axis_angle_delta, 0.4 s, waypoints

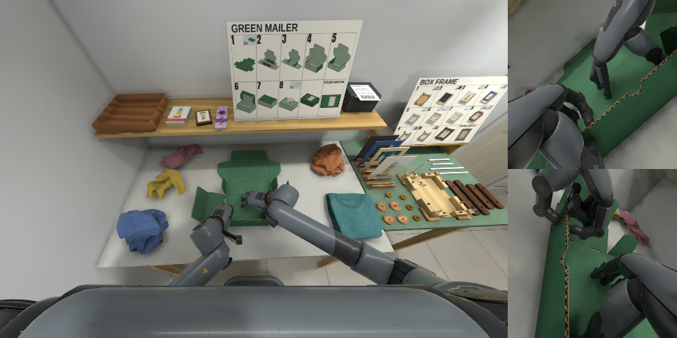R 426 -4 16, 2 2 -100, 49 87 3, 96, tips 17 -13 122, 29 104 124, 6 106 124, -18 108 121. L 368 105 42, 5 0 -100, -99 9 -5, 8, tips 17 -28 107, 25 -60 104, 6 -45 70, -13 -40 61. Base. Head 0 53. Camera 120 0 715, 60 0 -80, 0 -100 0

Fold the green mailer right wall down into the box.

right position: -0.1 -0.3 -1.1; rotation: -0.63 0.78 0.07 1.8; thumb: 0.0 0.1 0.1; index: 0.0 0.2 0.0; middle: 0.0 0.1 0.1; ring: 0.0 0.0 0.0
left position: 0.5 -0.9 0.1; rotation: 0.00 0.03 -1.00 10.8; gripper: 0.0; thumb: 0.2 -1.5 -0.6; index: -0.1 0.7 -0.2; middle: 0.0 0.0 -0.5; ring: 0.0 -0.1 -0.3
base: 0.0 0.0 0.0
